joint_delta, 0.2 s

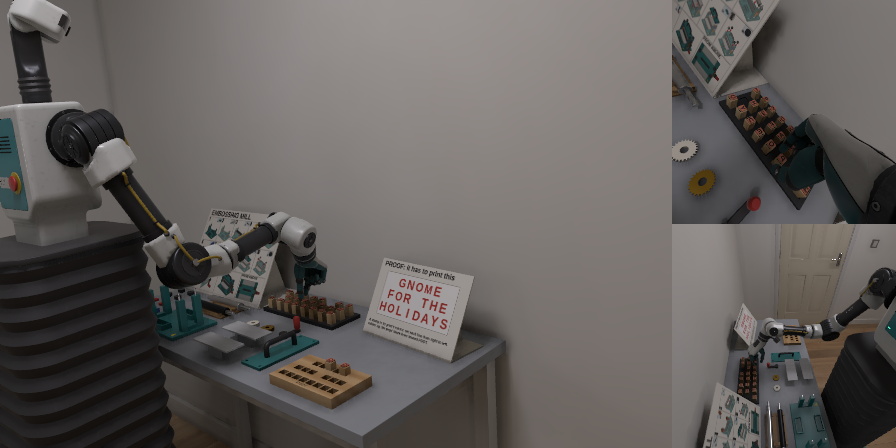R joints 15 17 86 38 -71 -20, 505 -271 91, -8 16 -98, 94 35 -2, 10, tips 15 29 124, 15 65 126, 6 44 74, -10 40 66, -21 39 59. Torso joints 461. Base. Camera -631 -1367 595, 75 63 -20, 63 -77 -8

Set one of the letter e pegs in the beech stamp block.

R529378450303572651501t500500500i500500500m500500500r500500500l500500500 B500500500
